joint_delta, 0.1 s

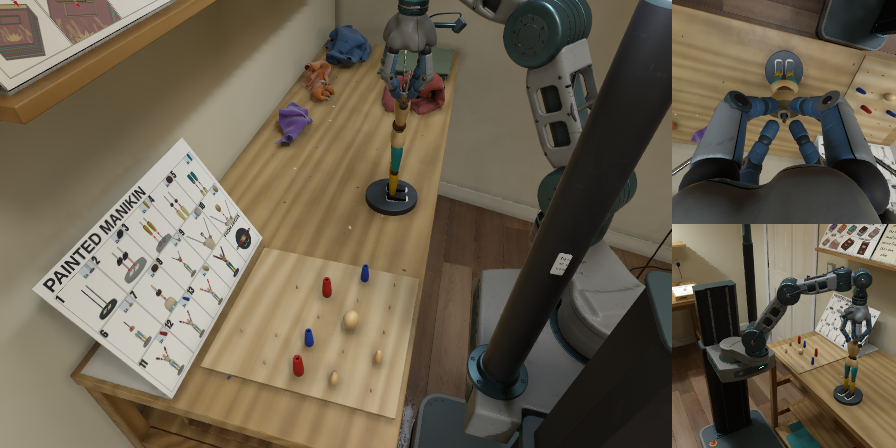R joints -23 -31 28 57 0 95 -94, 474 414 321, 0 0 -100, -84 54 0, 28, tips 0 -23 158, 24 0 158, 0 24 158, -23 0 158. Torso joints 594. Base. Camera -446 306 758, 70 20 -68, 28 -96 0

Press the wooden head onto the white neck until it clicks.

R500500500500500500500506t500497500i503500500m500504500r496500500 B500500500
